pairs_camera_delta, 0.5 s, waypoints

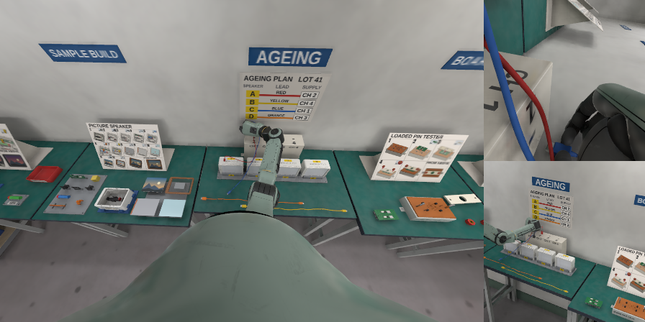R 43 -218 1010, -2 -46 89, -99 -8 -6, 3, tips 23 39 128, 25 69 131, 8 54 76, -14 52 68. Base. Camera 1676, 0 -58 -81

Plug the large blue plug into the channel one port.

position x=+1 y=-2 z=+1 rotation rx=+0.1 ry=+0.1 rz=+0.0 grip=-2 thumb thumb_x=+0 thumb_y=+7 thumb_z=-2 index index_x=+1 index_y=-6 index_z=-2 middle middle_x=+0 middle_y=+0 middle_z=+0 ring ring_x=+0 ring_y=+0 ring_z=+1 | base forward=+0 left=+0 turn_left=+0.0
